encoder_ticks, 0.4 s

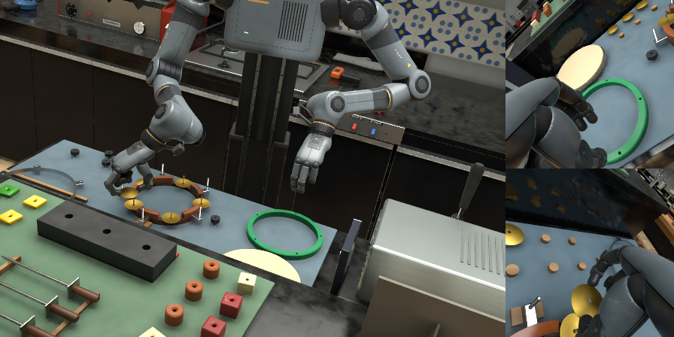R joints 6 20 -26 95 -16 -89 88, 522 -282 77, 0 0 -100, 50 -87 0, 23, tips 17 19 107, 26 73 109, 6 44 67, -13 42 60. L joints -8 51 -45 132 -1 -62 50, 396 146 123, 0 1 -100, -97 25 0, 34, tips 17 -22 123, 26 -72 124, 6 -72 125, -13 -40 67. Torso joints 938. Base. Camera 1632 66 815, -88 -4 -48, -12 98 14
2111,2276,1748,3126,1861,1032,3054,23,17,19,107,26,73,109,6,44,67,-13,42,60,1961,2625,1531,3555,2035,1347,2618,34,17,-22,123,26,-72,124,6,-72,125,-13,-40,67,938,0,0,2048

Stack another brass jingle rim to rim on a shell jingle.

2066,2278,1725,3147,1842,1041,3081,8,18,21,107,26,71,108,6,44,67,-13,41,60,1961,2625,1531,3555,2035,1348,2618,34,17,-21,123,26,-72,124,6,-72,124,-13,-40,67,938,0,0,2048
